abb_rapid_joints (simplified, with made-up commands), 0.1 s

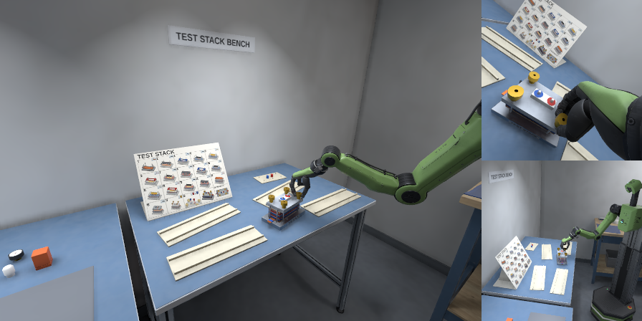R joints 20 14 94 -80 27, 585 -282 110, 2 4 -100, 89 -46 0, 16, tips 8 30 123, 24 59 124, 7 65 125, -10 41 58. Torso joints 790. Base. Camera 540 612 559, 31 -89 -32, -94 -33 1
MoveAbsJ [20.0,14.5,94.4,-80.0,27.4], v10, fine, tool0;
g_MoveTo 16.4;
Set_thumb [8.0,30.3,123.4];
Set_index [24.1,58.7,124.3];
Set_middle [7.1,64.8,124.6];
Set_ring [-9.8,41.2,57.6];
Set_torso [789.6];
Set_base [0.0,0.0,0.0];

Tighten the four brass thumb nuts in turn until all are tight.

MoveAbsJ [18.1,15.8,96.0,-79.0,40.4], v80, fine, tool0;
g_MoveTo 1.2;
Set_thumb [22.7,67.9,105.4];
Set_index [21.2,45.7,118.3];
Set_middle [5.7,45.0,116.2];
Set_ring [-9.8,41.5,56.2];
